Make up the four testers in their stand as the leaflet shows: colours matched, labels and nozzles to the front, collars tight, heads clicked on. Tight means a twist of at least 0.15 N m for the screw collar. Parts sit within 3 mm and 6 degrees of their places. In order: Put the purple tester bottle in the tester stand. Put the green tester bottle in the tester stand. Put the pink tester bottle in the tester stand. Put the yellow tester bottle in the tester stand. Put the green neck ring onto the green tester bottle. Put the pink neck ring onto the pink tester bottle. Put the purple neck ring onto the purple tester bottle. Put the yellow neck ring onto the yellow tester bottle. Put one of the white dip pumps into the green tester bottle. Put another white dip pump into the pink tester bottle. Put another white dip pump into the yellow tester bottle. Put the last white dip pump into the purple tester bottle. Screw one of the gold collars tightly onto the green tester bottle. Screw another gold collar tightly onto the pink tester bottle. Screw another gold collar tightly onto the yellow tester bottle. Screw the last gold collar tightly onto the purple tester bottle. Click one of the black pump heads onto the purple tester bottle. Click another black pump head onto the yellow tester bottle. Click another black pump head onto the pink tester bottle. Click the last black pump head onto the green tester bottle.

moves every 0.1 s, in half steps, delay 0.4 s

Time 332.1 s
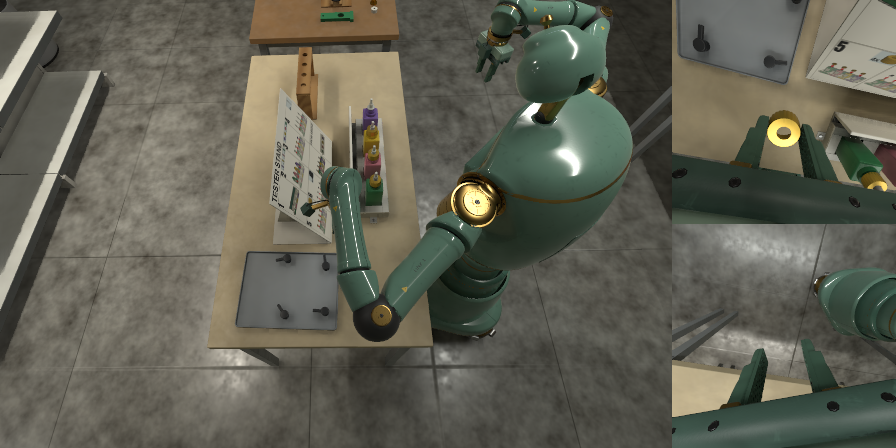C563 R616715495500600500540500408040e686677502 L497721361500600499501501600035e511678291

L520488600502498500500
L520492600502496500500
L518496600
L518498598
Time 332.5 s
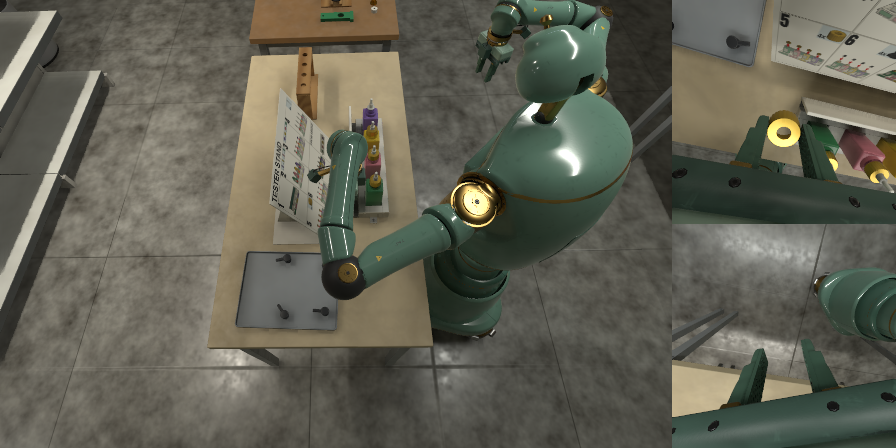C563 R616715495500600500540500408040e686677502 L501716382500600500498500600035e497672311

L520498598502498500500
L520500598
L522504600
L522504600502498502500
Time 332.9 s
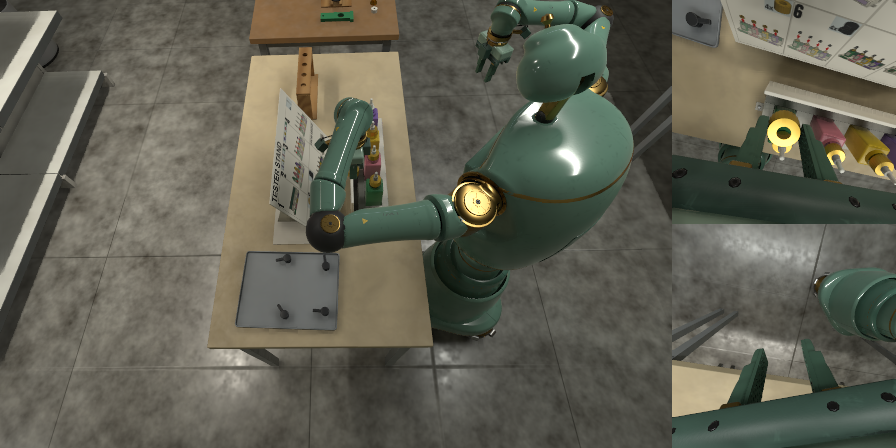C563 R616715495500600500540500408040e686676502 L505715404500600499496501600035e490667334

L520502598
L520500598502498500500
L522500600502498500500
L524500602
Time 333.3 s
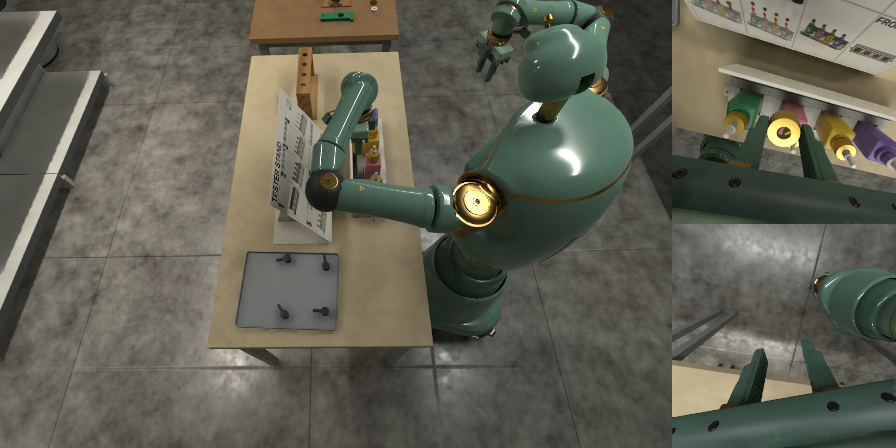C563 R616715495500600500540500408040e686676502 L510715426501600499496501600035e489665357

L524498600
L522498600504498502500
L520498600
L518502592502498500500
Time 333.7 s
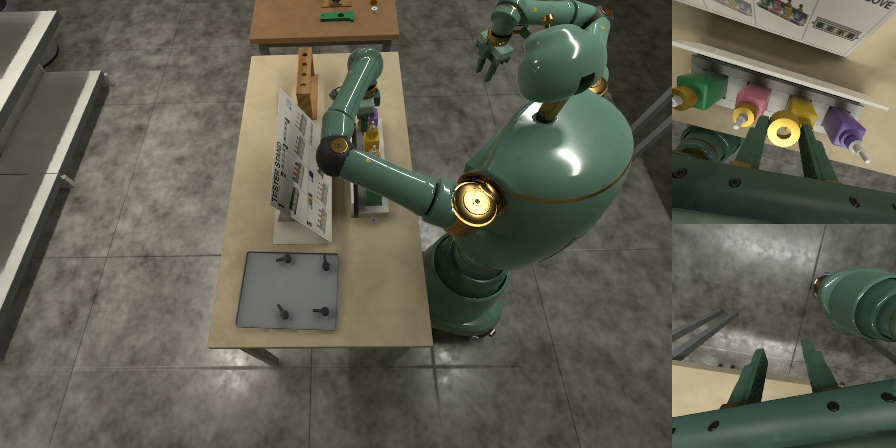C563 R616715495500600500540500408040e686676502 L515716448501600499494501600035e496664378

L519510574
L513516548
L506522520
L500522504
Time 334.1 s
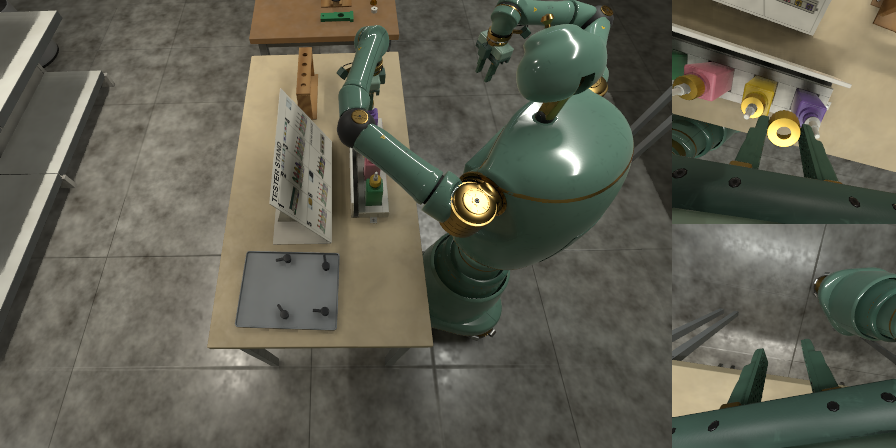C563 R616715495500600500540500408040e686676502 L520715470501600499493501600035e509664399

L500520500
L500518498
L502516496
L500516496
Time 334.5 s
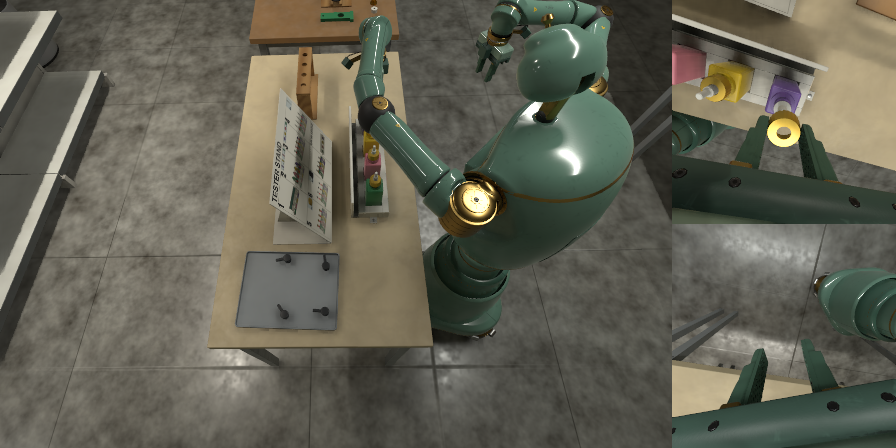C563 R616715495500600500540500408040e686676502 L523719481501600499493501600035e519668409

L500518496
L500518496
L500516498
L498512500
